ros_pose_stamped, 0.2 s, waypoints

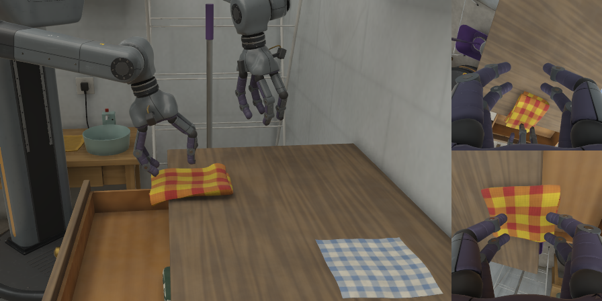R 713 -101 853, 21 21 -96, -69 -66 -30, 72, tips 22 -45 176, 22 46 176, -22 46 176, -22 -46 176. L 813 144 934, 12 13 -98, 93 -35 7, 59, tips 22 39 176, 22 -39 176, -22 -39 176, -22 39 176. Camera 1467 -866 1314, -57 73 -38, 79 62 1
right_pose: {position: {x: 0.7132, y: -0.1008, z: 0.8532}, orientation: {x: -0.910, y: 0.387, z: -0.058, w: 0.137}}
right_gripper: {position: 0.0722}
right_thumb: {thumb_x: 0.0221, thumb_y: -0.0454, thumb_z: 0.1760}
right_index: {index_x: 0.0221, index_y: 0.0460, index_z: 0.1761}
right_middle: {middle_x: -0.0221, middle_y: 0.0457, middle_z: 0.1757}
right_ring: {ring_x: -0.0221, ring_y: -0.0459, ring_z: 0.1756}
left_pose: {position: {x: 0.8125, y: 0.1436, z: 0.9338}, orientation: {x: -0.816, y: -0.571, z: -0.088, w: 0.016}}
left_gripper: {position: 0.0594}
left_thumb: {thumb_x: 0.0219, thumb_y: 0.0392, thumb_z: 0.1760}
left_index: {index_x: 0.0221, index_y: -0.0394, index_z: 0.1756}
left_middle: {middle_x: -0.0221, middle_y: -0.0391, middle_z: 0.1756}
left_ring: {ring_x: -0.0221, ring_y: 0.0393, ring_z: 0.1757}

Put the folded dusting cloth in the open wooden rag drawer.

right_pose: {position: {x: 0.6989, y: -0.1117, z: 0.8548}, orientation: {x: -0.899, y: 0.377, z: -0.084, w: 0.206}}
right_gripper: {position: 0.0707}
right_thumb: {thumb_x: 0.0221, thumb_y: -0.0455, thumb_z: 0.1759}
right_index: {index_x: 0.0221, index_y: 0.0456, index_z: 0.1760}
right_middle: {middle_x: -0.0221, middle_y: 0.0457, middle_z: 0.1756}
right_ring: {ring_x: -0.0221, ring_y: -0.0456, ring_z: 0.1757}
left_pose: {position: {x: 0.8127, y: 0.1441, z: 0.9336}, orientation: {x: -0.816, y: -0.571, z: -0.088, w: 0.016}}
left_gripper: {position: 0.0592}
left_thumb: {thumb_x: 0.0220, thumb_y: 0.0398, thumb_z: 0.1761}
left_index: {index_x: 0.0221, index_y: -0.0396, index_z: 0.1756}
left_middle: {middle_x: -0.0221, middle_y: -0.0386, middle_z: 0.1754}
left_ring: {ring_x: -0.0221, ring_y: 0.0389, ring_z: 0.1757}
